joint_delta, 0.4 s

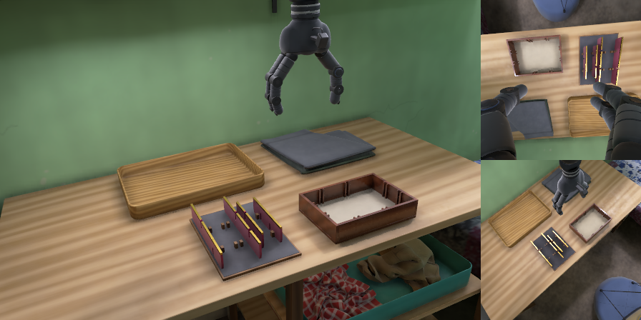R joints 120 7 -109 91 -75 30 81, 752 117 300, 0 0 -100, -2 100 0, 121, tips 0 -74 177, 15 69 178, -15 69 178. Torso joints 625. Camera -89 453 579, 89 -19 -43, -23 -97 -6

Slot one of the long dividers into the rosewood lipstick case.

R492461469476551503507474t500512500i500483500m500483500 T501
